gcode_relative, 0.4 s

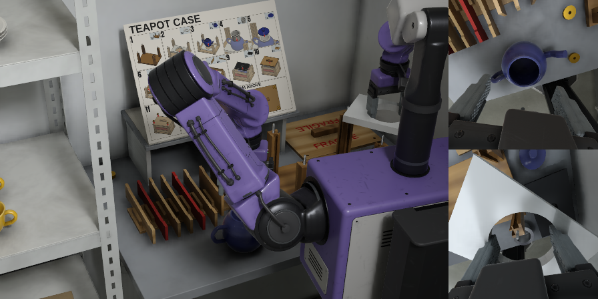R 508 -214 221, 0 -1 -100, -1 -100 1, 77. L 386 196 157, 0 0 -100, -38 -93 0, 94. Base. Camera -891 627 1133, 81 -24 -54, -28 -96 1

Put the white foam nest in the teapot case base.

T1 G91 G1 X12.8 Y41.8 Z0.3 A0.5 B-0.1 C16.8 S89.1
